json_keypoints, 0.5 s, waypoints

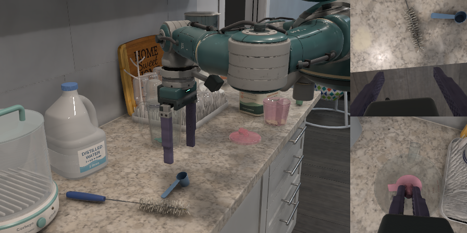R 530 -57 157, 56 7 -83, 18 -98 4, 11. L 268 323 193, 0 0 -100, 0 -100 0, 80. Camera -91 930 520, 49 -80 -34, -86 -51 -3
{"right": {"points": [463.3, -64.5, 255.9, 527.7, -41.3, 156.1, 533.3, -72.0, 157.4]}, "left": {"points": [268.4, 322.7, 313.0, 268.4, 272.8, 193.0, 268.5, 372.8, 193.1]}}

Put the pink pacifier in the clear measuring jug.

{"right": {"points": [487.1, -64.6, 211.9, 552.1, -42.6, 112.4, 557.2, -70.5, 113.7]}, "left": {"points": [268.4, 322.8, 313.0, 268.4, 272.8, 193.0, 268.4, 372.8, 193.1]}}
